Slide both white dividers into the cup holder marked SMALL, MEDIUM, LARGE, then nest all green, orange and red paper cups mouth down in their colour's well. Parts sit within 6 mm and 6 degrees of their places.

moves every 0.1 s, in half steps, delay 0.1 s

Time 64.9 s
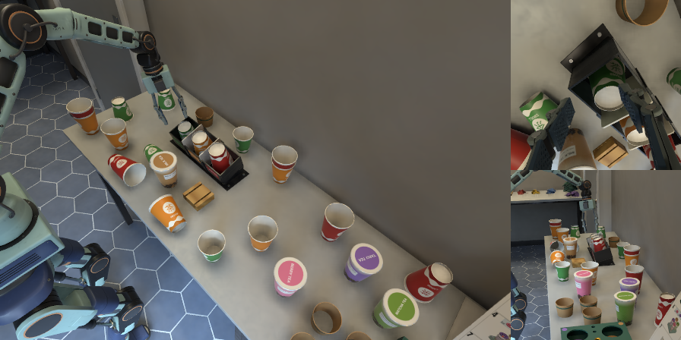C551 R432691466524596487590483540067e374583409

R430498536496466502505
R426500537494464500500e461500507
R422500539494464500503
R423502540494466500500
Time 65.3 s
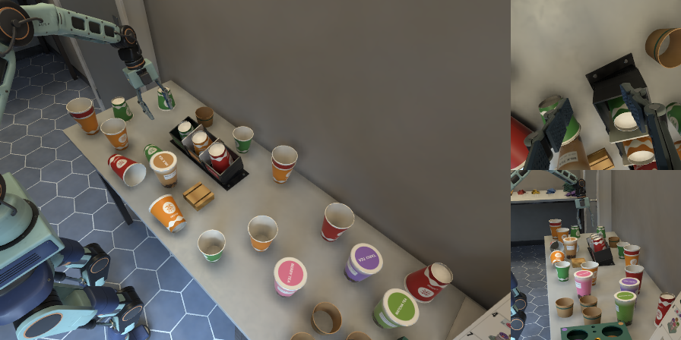C551 R414691475527596491573486566075e364582410

R422502541496464502503
R422504539497464500500
R420504540496464499503
R419504541493464499500
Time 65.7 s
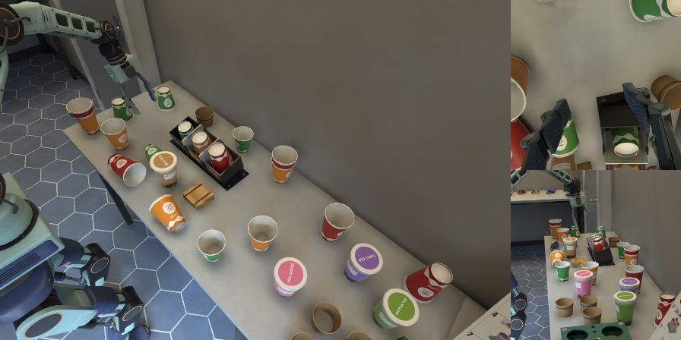C551 R397691485529596495552488584081e358584412

R422506541493466499500
R423508540496466499500
R426508537496464499503
R432508537494464497500
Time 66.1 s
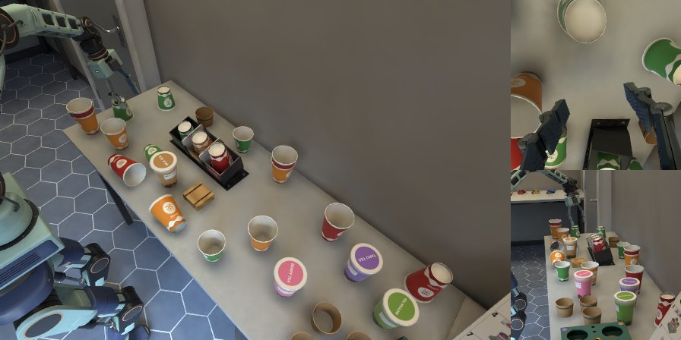C551 R382693493531595498531492595083e353588414

R434510537494464497500
R439512533494464497500
R447514527494466497500
R459514522494466497500
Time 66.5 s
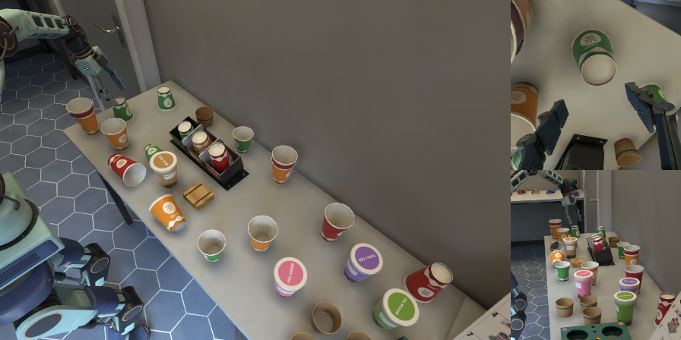C551 R367695501533594502501497600084e346595418

R472516518494468497500
R488518510497478497500
R499520504499490499500
R501512501500496500500
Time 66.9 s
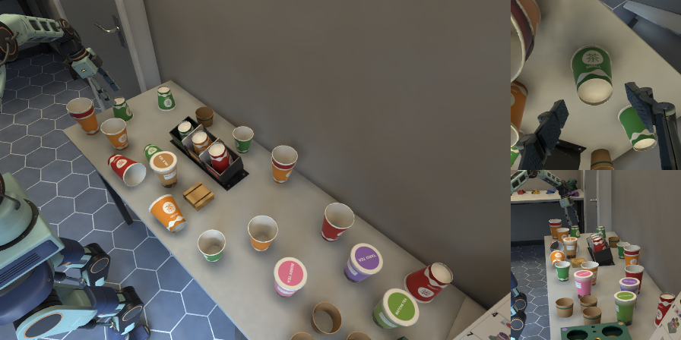C551 R363699503534594505484501599084e345599419

hold
hold
R504514498e493504502
R507530498
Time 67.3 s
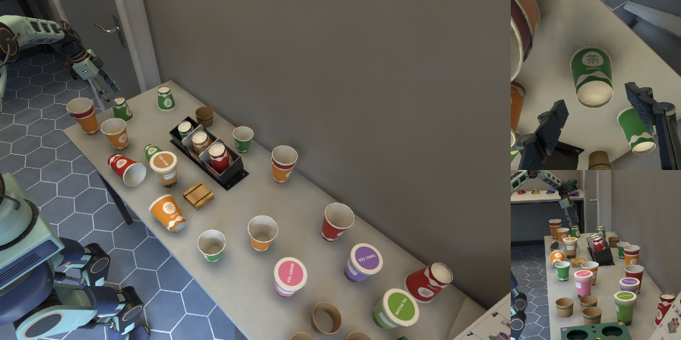C551 R363700503534594505483500599084e345599419

R507540498
R507540501
R507530501
R504518501501500499470
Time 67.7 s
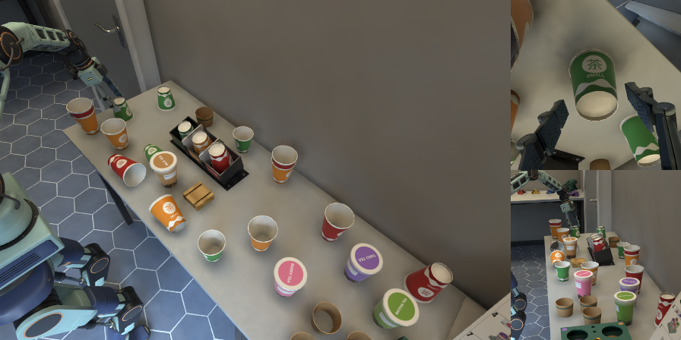C551 R365709503534594505484501599084e345603421

R501508501
R500504500
R500502500
hold
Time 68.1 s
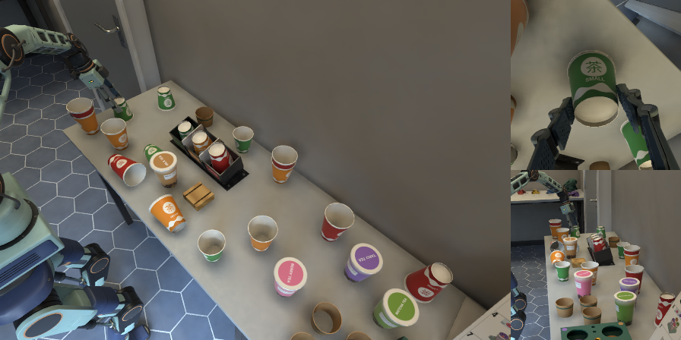C551 R366710503534594505484500599059e344604421

hold
hold
R500490500
R503476497
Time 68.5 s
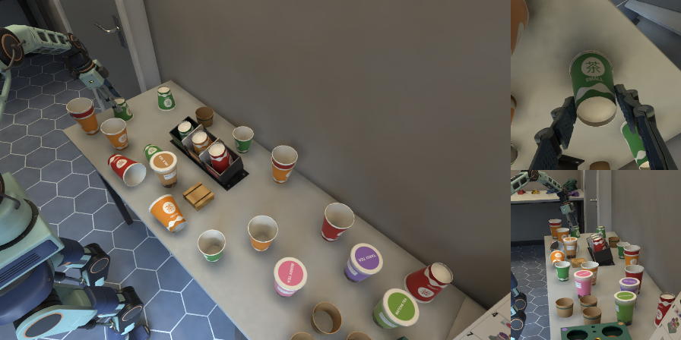C551 R365709503534594505484500599055e344603421

R524462484
R547454468
R568452457503508500500
R578454450506516497500
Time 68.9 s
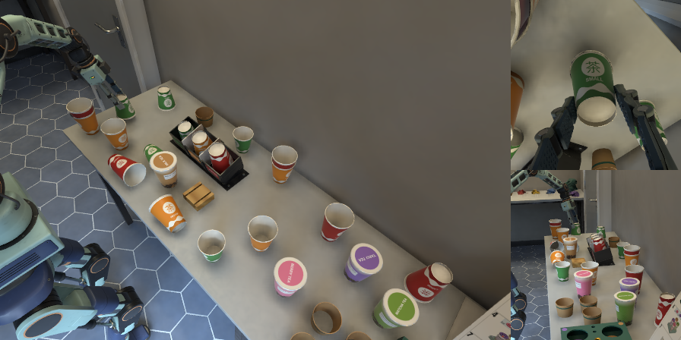C551 R375700497535594506486499599055e348591416

R584458447507522496497
R584458447507524496496
R586460447508524494509
R588462446507524493500
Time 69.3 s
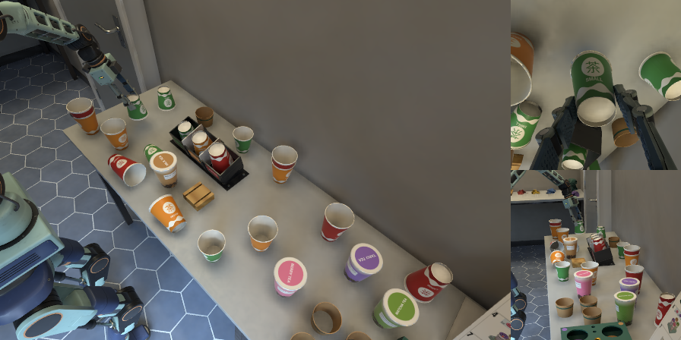C551 R391692487538592506500494600053e352581410

R584464444508524494500
R585464446508524494500e509466470
R478510515497494500500e496512510
Re493526524
